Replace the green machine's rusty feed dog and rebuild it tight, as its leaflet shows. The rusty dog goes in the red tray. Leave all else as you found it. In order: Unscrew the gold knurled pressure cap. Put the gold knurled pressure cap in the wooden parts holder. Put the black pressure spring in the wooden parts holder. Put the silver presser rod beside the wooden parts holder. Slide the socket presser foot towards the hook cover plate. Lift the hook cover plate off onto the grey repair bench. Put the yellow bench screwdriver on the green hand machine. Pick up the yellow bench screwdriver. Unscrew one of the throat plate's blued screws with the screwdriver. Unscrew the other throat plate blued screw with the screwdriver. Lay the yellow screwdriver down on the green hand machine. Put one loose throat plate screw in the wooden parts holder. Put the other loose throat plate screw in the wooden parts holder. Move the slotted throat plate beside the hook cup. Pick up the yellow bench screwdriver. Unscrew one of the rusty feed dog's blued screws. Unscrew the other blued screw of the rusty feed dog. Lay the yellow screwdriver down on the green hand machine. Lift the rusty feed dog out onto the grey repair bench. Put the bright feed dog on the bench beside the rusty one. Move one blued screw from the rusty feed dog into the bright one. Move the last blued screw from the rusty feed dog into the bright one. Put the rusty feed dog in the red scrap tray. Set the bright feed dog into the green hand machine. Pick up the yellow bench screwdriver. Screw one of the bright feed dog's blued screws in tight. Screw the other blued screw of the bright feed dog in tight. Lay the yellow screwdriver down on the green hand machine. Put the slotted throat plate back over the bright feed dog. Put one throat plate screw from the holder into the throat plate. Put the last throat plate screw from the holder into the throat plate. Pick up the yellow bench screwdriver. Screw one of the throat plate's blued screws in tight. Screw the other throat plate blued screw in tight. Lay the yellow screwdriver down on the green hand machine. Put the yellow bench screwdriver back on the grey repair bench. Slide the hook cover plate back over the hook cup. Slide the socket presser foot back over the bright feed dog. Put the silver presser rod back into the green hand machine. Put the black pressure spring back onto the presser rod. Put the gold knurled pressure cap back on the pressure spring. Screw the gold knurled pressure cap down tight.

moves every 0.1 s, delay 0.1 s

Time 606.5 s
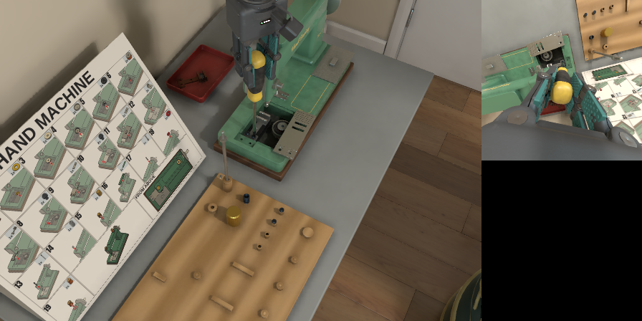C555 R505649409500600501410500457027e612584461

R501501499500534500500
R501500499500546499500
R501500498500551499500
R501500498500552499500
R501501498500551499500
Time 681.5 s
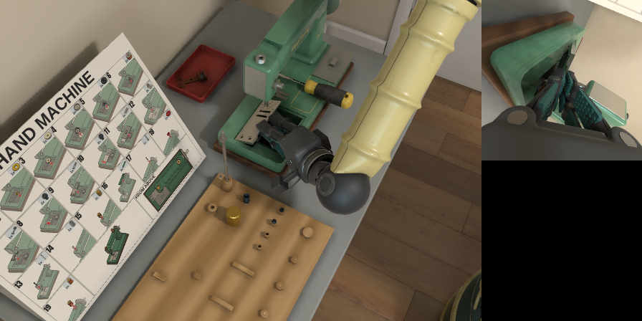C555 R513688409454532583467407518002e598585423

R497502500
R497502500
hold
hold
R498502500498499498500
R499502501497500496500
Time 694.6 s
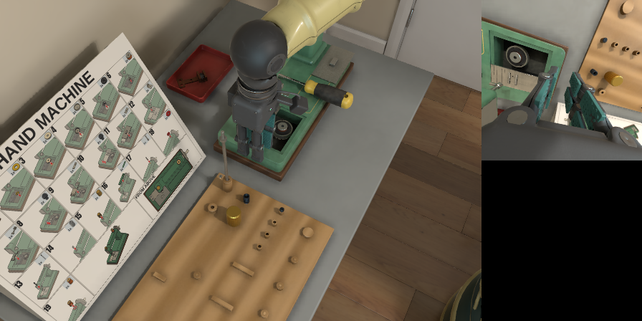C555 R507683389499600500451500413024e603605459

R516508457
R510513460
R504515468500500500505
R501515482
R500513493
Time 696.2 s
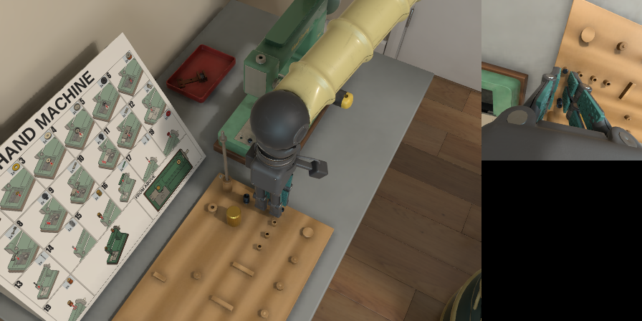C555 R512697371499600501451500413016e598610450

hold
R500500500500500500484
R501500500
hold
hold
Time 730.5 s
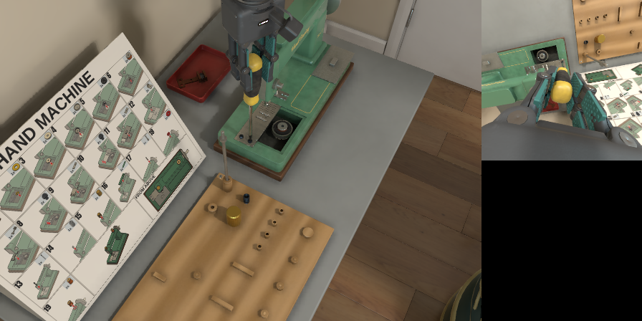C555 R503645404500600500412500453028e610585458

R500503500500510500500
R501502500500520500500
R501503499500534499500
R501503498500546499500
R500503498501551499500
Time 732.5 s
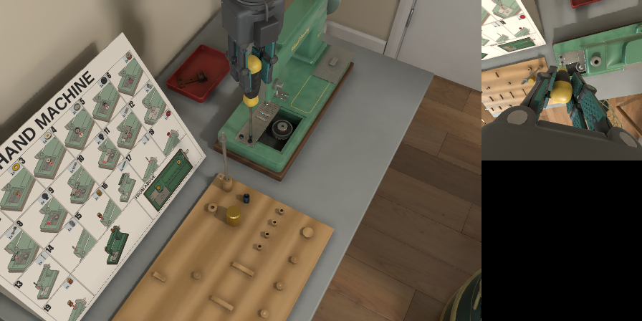C555 R503645404500600499585501553028e614564443

R500497497500450500500
R500498498500446500500
R500499500500447500500
R501500501500448501500
R501500500500448501500
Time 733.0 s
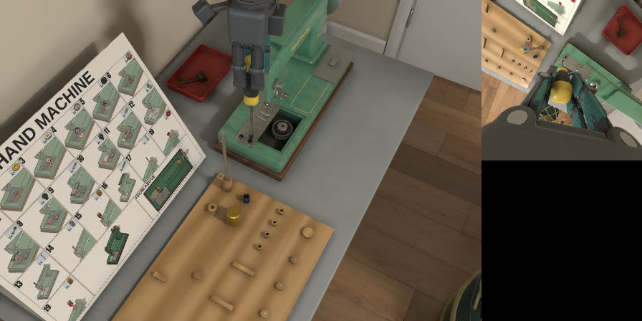C555 R503644403501600500505500600028e613572449

R501500500500449500500
R500500501500448500500e497511509
R500500501500448500500
R500499500500448500500
R500500500500449500500
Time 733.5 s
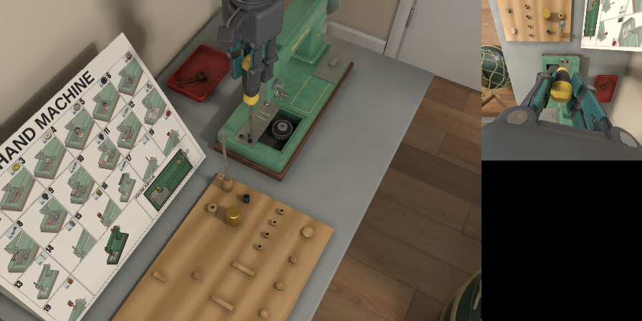C555 R503644403500600501419500558028e611579454

R500500501500449500500
R500500501499448500500
R499500500499449500500
R499500500500457501500
R500500500500467501500
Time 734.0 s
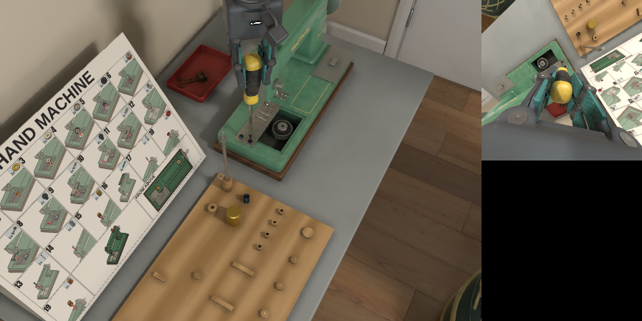C555 R503644404500600500404500473028e610585458

R500499500500478500500
R500499500500488500500
R500500499501494500500
hold
R501499500500500500500
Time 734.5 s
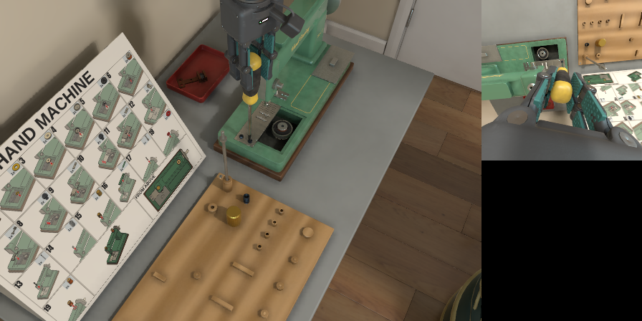C555 R503645404500600501421500439028e609587459

R500499500
R500500500
R501501499500502500500
R502502500500503500500
R501502500500502500500
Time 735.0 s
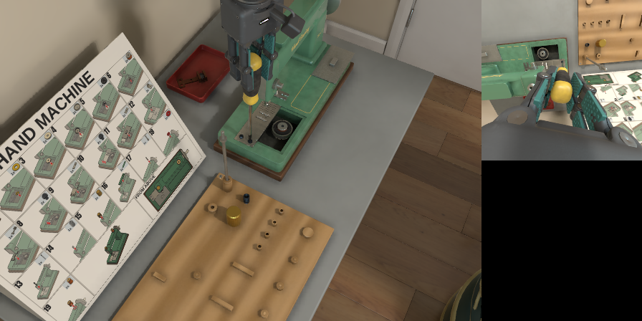C555 R503645404500600501419500441028e609587459

R501503500500503500500
R501503499500510500500e501496498
R501502499500520500500
R500503498500534500500e502486492
R500503498500546499500
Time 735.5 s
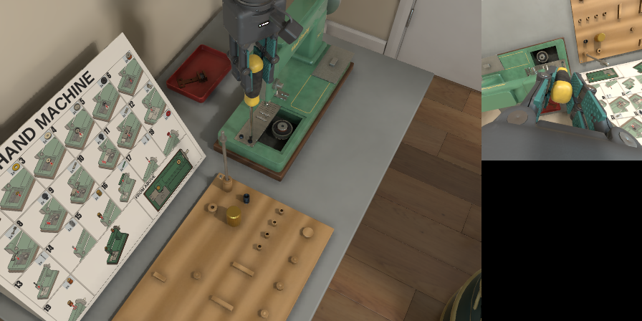C555 R503646404499600500408500462028e610583458

R500503498500552499500
R500503498500552499500
R500503498500553499500
R499503498501553499500e501486487
R499503498500552499500
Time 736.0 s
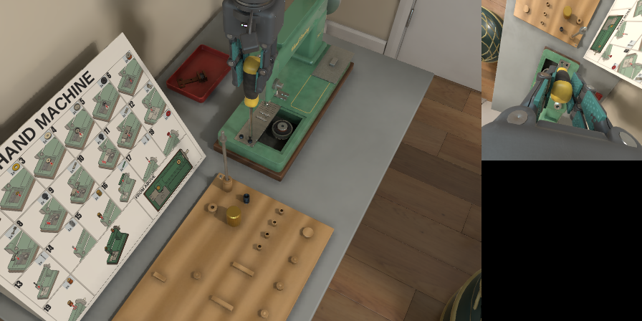C555 R503646403500600500412500548028e611578454

R499503499500553499500
R499503500500553499500
R499503500500552499500
R499503500500553499500e502486485
R500503501500554499500
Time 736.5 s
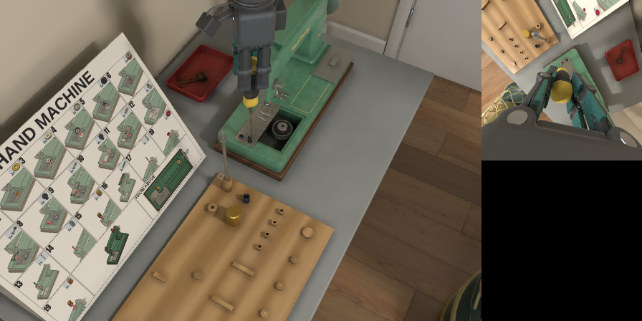C555 R503646403500600499504501600028e613569447

R500503501501554499500
R501504501501555498500
R502503501501553498500
R502501501501533498500
R501498501501506498500
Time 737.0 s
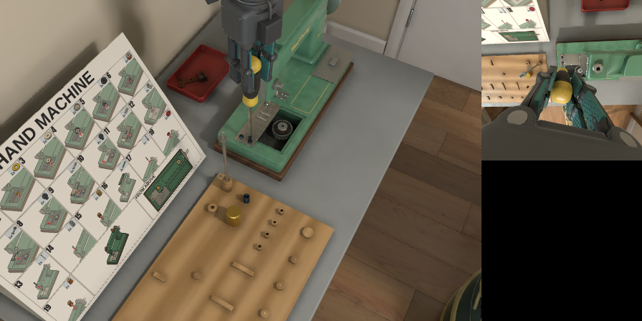C555 R503646404499600499585502552028e615562441

R500497498501478499500e497503500
R499496494500457500500
R500496495500448501500
R500499499500447501500
R501500502500446500500
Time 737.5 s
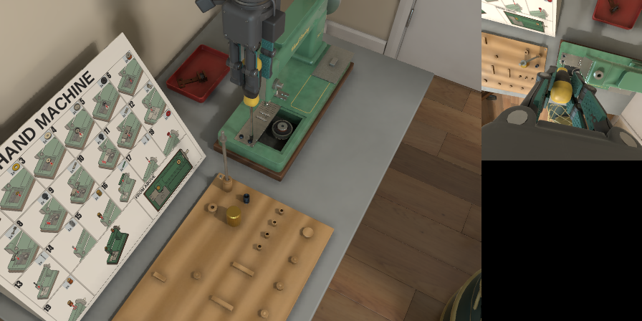C555 R503644402500600500539500592028e613567445

R501500501500446500500e498513513
R500500500499447500500
R501500500499448500500
R500500501500448501500
R500499501500448501500
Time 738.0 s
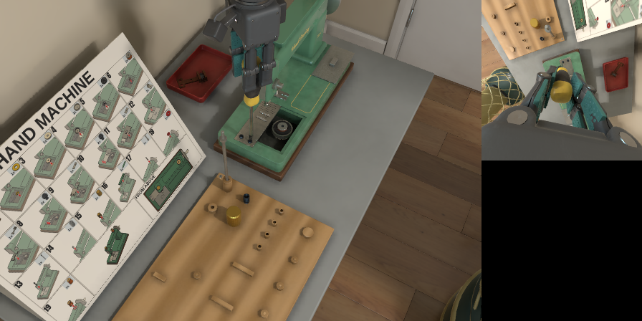C555 R503645403501600500441500581028e612575452

R501500500500449500500e498511507
R500500500500449500500
R500500501500449500500
R500499501500448500500
R500500500500452500500e499505503
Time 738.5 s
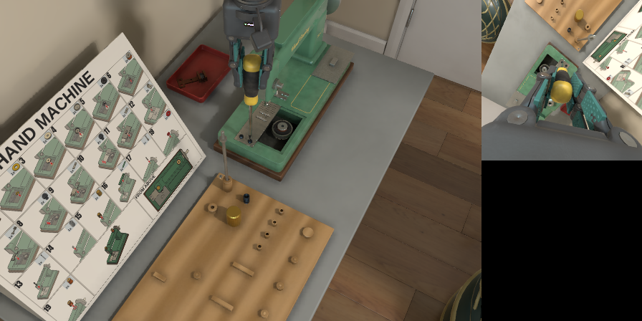C555 R503645404500600500400500495028e610582456

R499500499500460501500
R499499499500471501500
R500500500500482500500
R500500501500491500500
hold
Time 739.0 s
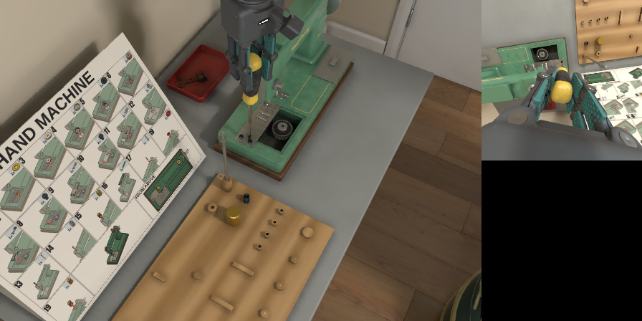C555 R503645404500600500420500441028e610584458

R501499499500499500500
hold
hold
R501501499500509500500
R502502499500516500500e502494498
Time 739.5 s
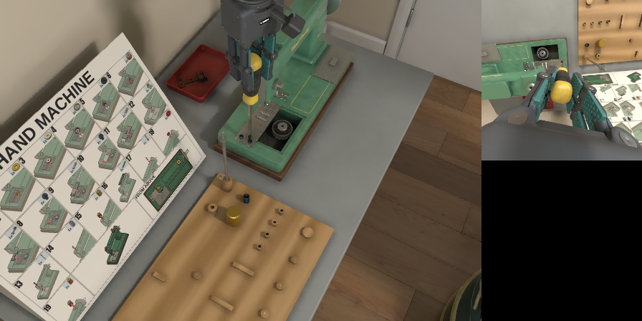C555 R503645404500600500419500441027e610583457

R502502499500511500500
R501502500500506500500
R500502500500510500500
R500502499500520500500
R500502498500535499500
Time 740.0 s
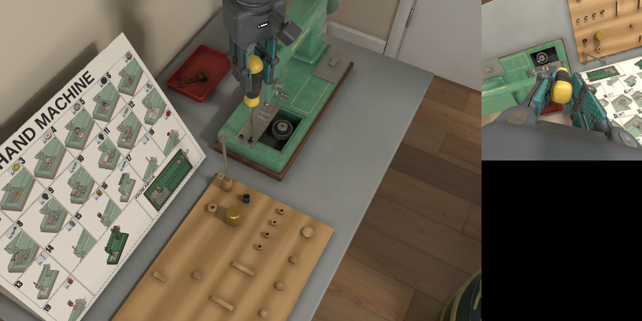C555 R503646404500600500408500462027e611582457

R500501498500547499500
R500501498500551499500
R500501499500552499500
R500501499500552499500e502485488
R499501499500552499500
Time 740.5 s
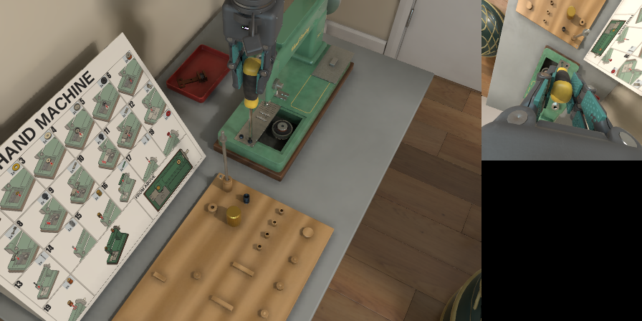C555 R503646403500600500413500550027e612575452

R499501499501553499500
R499501500500553499500
R499501501500552499500
R500501501500552499500
R500501501501553499500e502485483
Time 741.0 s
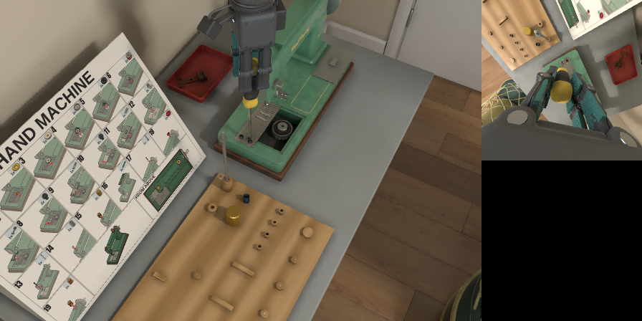C555 R503646403500600499497501600027e613568446

R500502501501554499500
R501502501501556498500
R502502502501555498500
R502500502501540498500
R501497501501514498500
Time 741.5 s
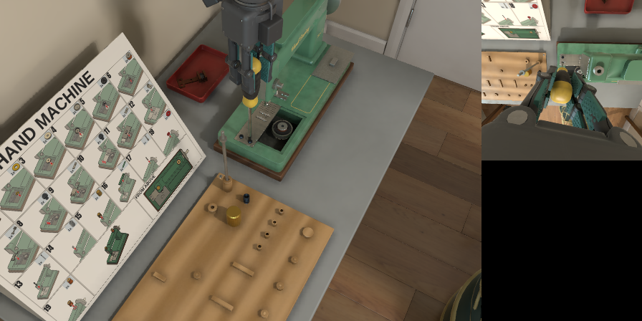C555 R503646404499600498583502555028e615561439

R501495499501486499500e496509509
R500494496501463499500
R500497496501450500500
R500499498500446501500
R500499500500446500500
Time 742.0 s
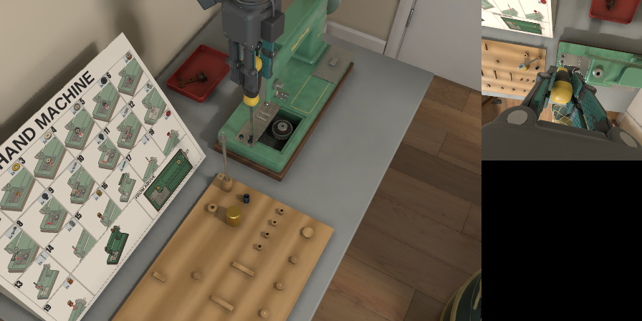C555 R503645403500600500544500590027e613567445

R501499501500446500500
R500500500499446500500
R501500499499447500500e498512510
R500499501500448501500
R500499500500449501500
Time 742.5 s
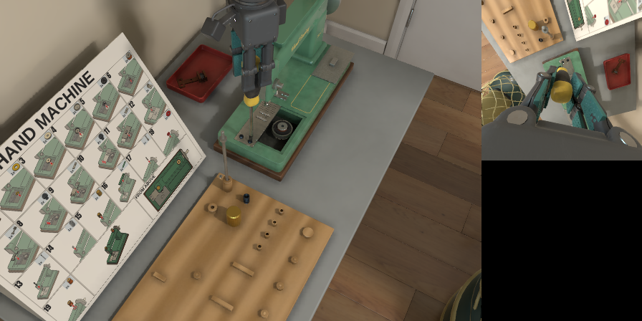C555 R503645403501600500446500584027e612575452

R500500500500449500500
R500500501500449500500
R500500501500449500500
R500499501500448501500
R500500500500450501500e499506504
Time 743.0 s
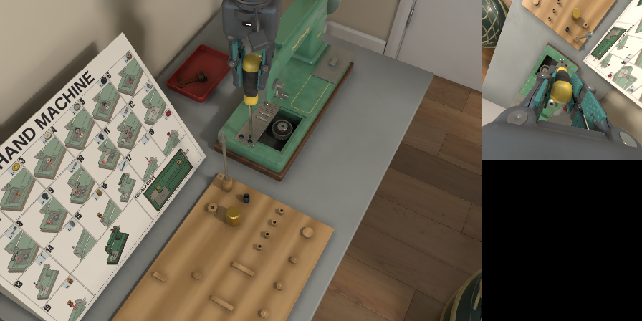C555 R503645404500600500400500501027e610582457

R500500500500458500500e500500500
R500499499500467500500
R500499499500479500500
R500500501500489500500
R500500500500495500500
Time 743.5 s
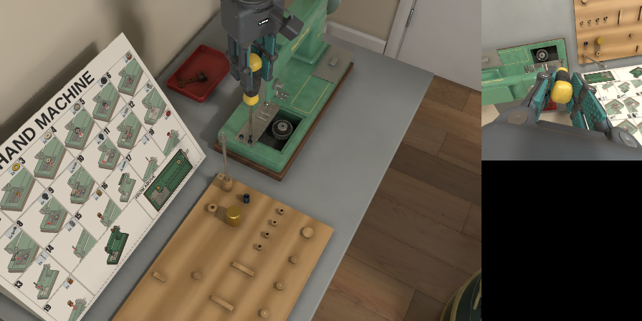C555 R503645404500600500418500443027e610583457

hold
hold
hold
R501501500500501500500
R501502499500503500500
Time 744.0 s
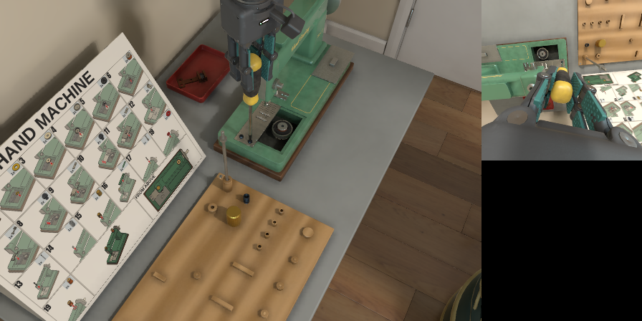C555 R503645404500600500420500440027e610584457

R501502499
R501502500500502500500
R501502500500510500500
R500502499500520500500
R500502499501531500500
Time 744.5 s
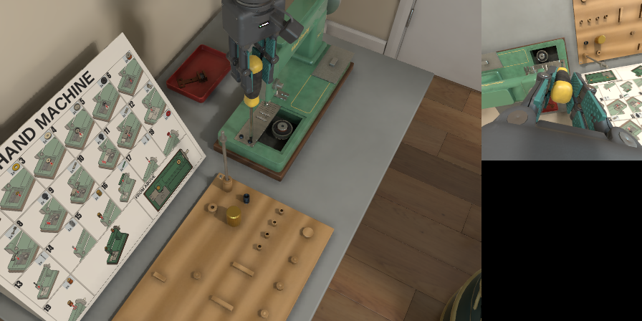C555 R503646404500600500411500455027e610583457

R500503499500540499500
R500503499500545499500
R500503499500545499500
R500503498501545499500e501488490
R500503499501545499500
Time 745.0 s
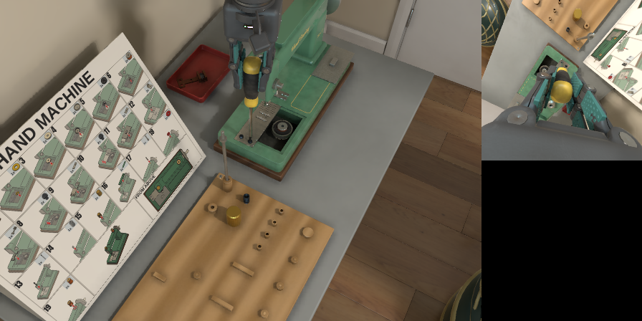C555 R503646403500600500406500535027e611578454

R499503499500545499500
R499503500500545499500
R499503500500545499500
R499503500500545499500e502488488
R500503500501545499500
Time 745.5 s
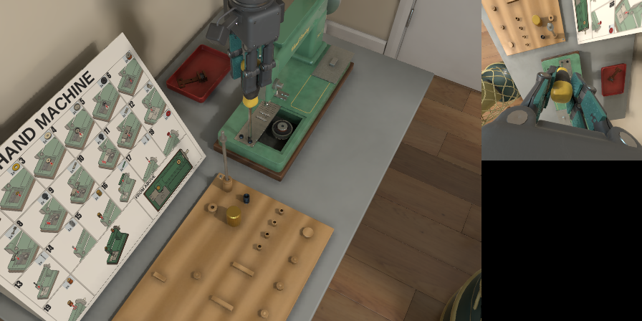C555 R503646403500600499466501594027e612572449

R500503500501545499500
R500503501501545499500
R500503501501545499500
R500503502501545499500
R501503501501545499500
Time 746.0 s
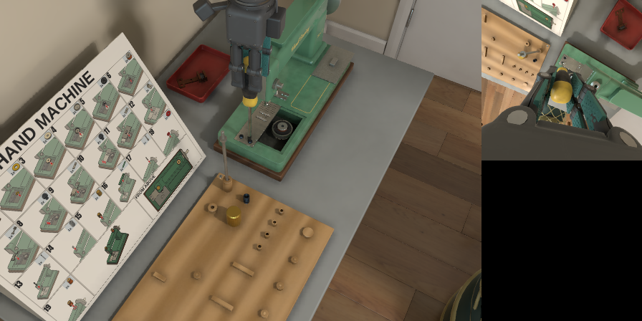C555 R503646404500600499542501591027e613567445

R502503501501545499500e503485483
R502503501501542498500
R502503501501526498500
hold
hold
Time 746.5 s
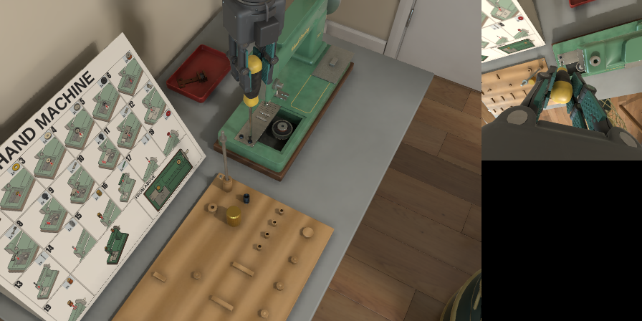C555 R503646404499600498589502546027e615560439

hold
R500500500501496498500
R500497500501489498500
R500496498501472499500
R500496495501454500500
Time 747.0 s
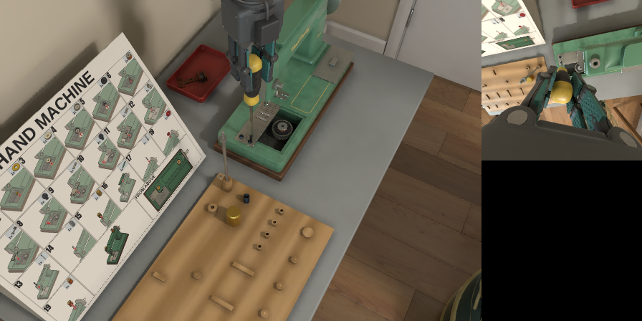C555 R503645404500600499576500564027e615562440

R500498496500447501500
R500499499499447500500e497513514
R500500501500446500500
R500499500500446501500
R500500500500447501500
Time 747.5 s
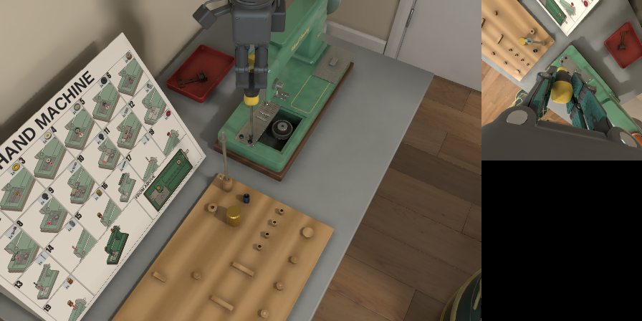C555 R503645403500600500484500599027e613570448

R500499501500448500500
R501500500500448500500e497512509
R500500500500448500500
R500500500500449500500
R500500500500449500500
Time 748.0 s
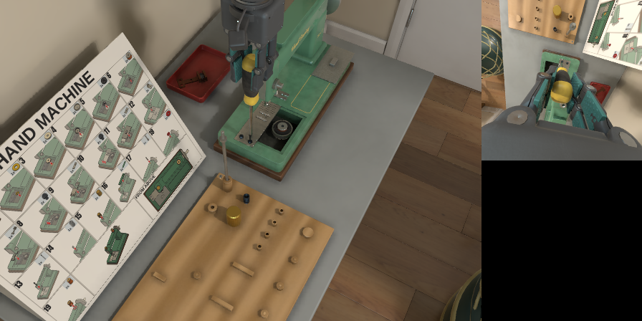C555 R503645403500600501408500539027e611577453

R500500500500448500500
R500500500499449500500
R500499500500454500500e499508505
R499500500500462501500
R500499499500473500500
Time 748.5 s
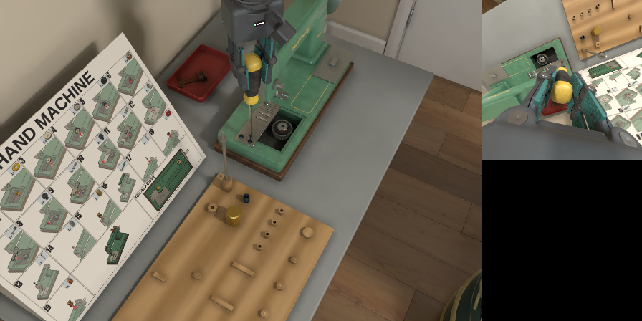C555 R503645404500600500412500452027e610583457

R500500500500485500500
R500500500500493500500
R501500500500497500500
hold
hold
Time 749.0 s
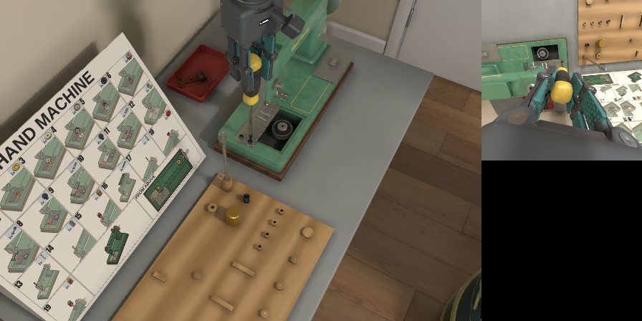C555 R503645404500600500421500439027e610584458

hold
R500501499500501500500
R500502499500502500500
R500503499
R500502500500502500500
R501502500500510500500
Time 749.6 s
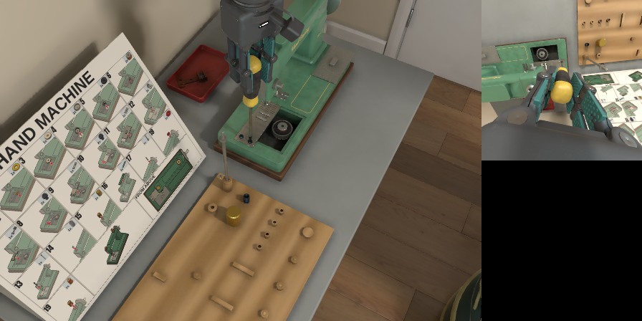C555 R503646403500600500419500442027e610585458

R501502500500520500500
R501502499500531499500
R500503499500540499500
R500503499501544499500
R500503499501546499500e501488490
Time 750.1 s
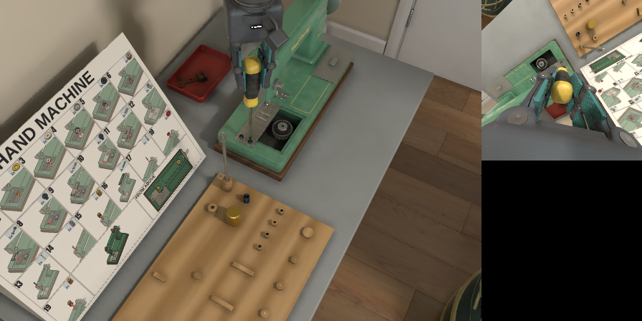C555 R503646403499600500400499500027e611581456

R500503499500545499500
R500503499500545499500
R500503500500545499500
R499503500500546499500
R499503499501545499500
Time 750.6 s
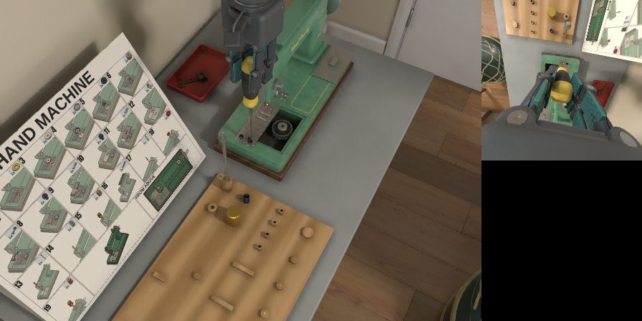C555 R503646403500600500429500571027e612576453

R499503499501545499500e501487487
R499503500500545499500
R500503501500545499500
R500503502501545499500
R500503501501546499500
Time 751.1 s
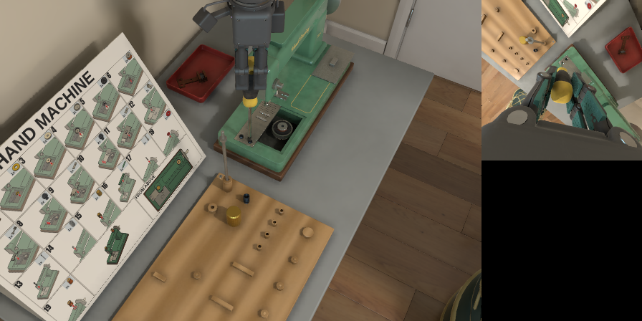C555 R503646403500600499508501600027e613570448

R501503501501545499500e503486485
R501503502501545499500
R501504502502545499500
R502504501502542498500
R502504501501526498500
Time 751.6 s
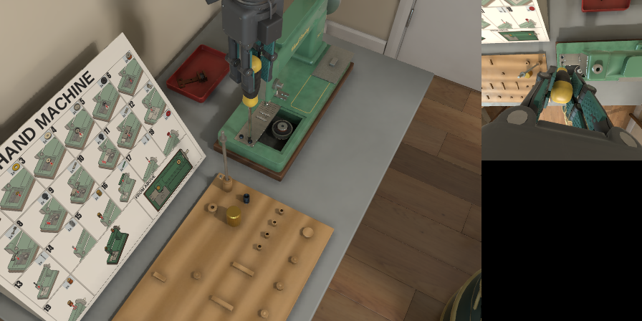C555 R503646404499600498585502553027e615562440

R501503501501509498500
hold
R501503500
hold
R501500500501496498500
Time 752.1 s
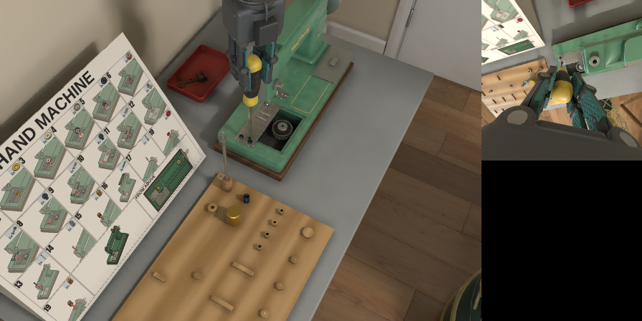C555 R503646404498600499589502546027e615561440

R500498500501488498500
R499496496501471499500
R500496494500454501500e497509509
R500497496500447501500
R501499500500447500500
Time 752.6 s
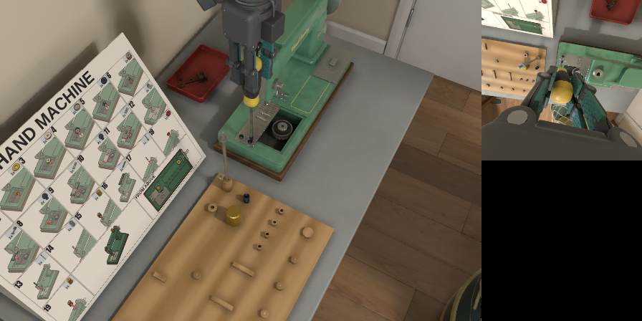C555 R503645403500600500544500590027e614565443

R500500501499446500500
R500500501499446500500
R500500501500447501500e497512511
R500499500500448501500
R500499500500449500500
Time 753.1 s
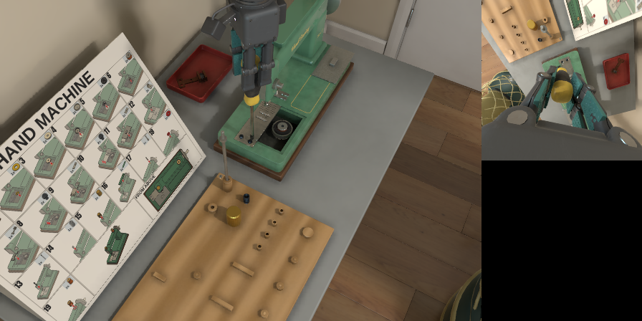C555 R503645403500600500446500584027e612573450

R500500501500448500500
R500501500500449500500
R500500500500449500500
R499499500500448501500e498509506
R499499500500449501500
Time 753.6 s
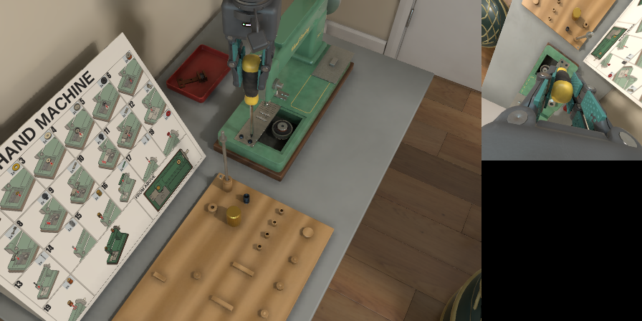C555 R503645404500600501400500500027e611580455

R500500500500454500500
R500501500500462500500
R500500499500473500500
R501499499500484500500
R500499499500492500500
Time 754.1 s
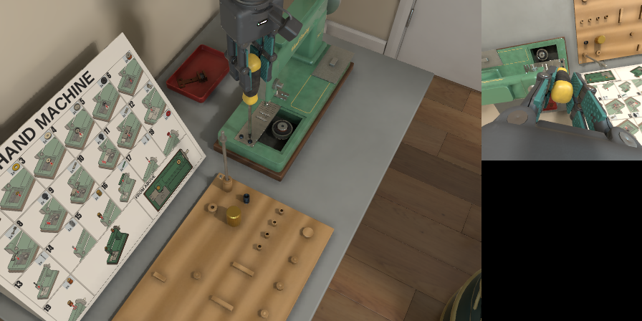C555 R503645404500600500419500441027e610584457

R500500500
hold
R500499500500500500500
hold
hold
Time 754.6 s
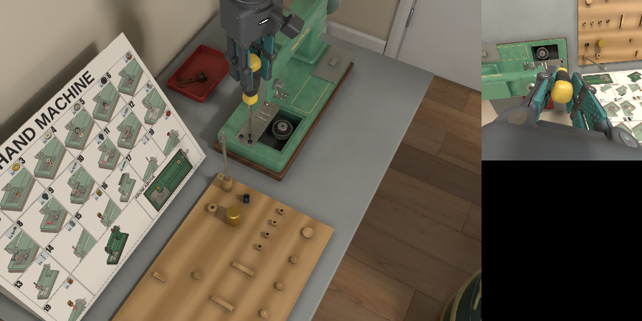C555 R502645404500600500420500439027e610585457

R501500499
R502501497500501500500
R501501497500502500500
R500502498500503500500
R500502499
R501502500
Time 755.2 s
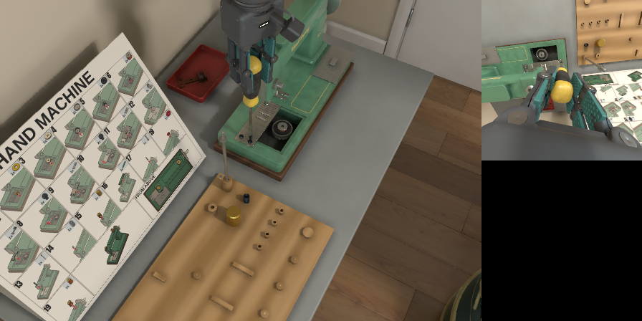C555 R503646403500600500419500442027e610585457

R501502500500506500500
R500502500500516500500
R499501499500527500500
R499501499501537499500
R499501499500543499500
